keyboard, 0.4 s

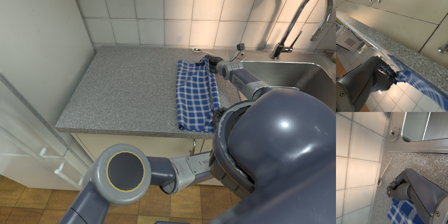R 211 513 788, -62 8 78, 63 64 44, 0, tips 15 39 125, 21 49 125, 3 48 126, -12 47 122, -28 49 109. L 185 524 412, -31 9 95, -88 -42 -24, 0, tips 13 -44 122, 21 -53 126, 5 -52 126, -13 -47 122, -28 -49 109. Camera 573, 0 77 63, 100 0 0

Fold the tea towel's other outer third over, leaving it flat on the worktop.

R> d1 w5 e1 l1 thumb 0 -1 0
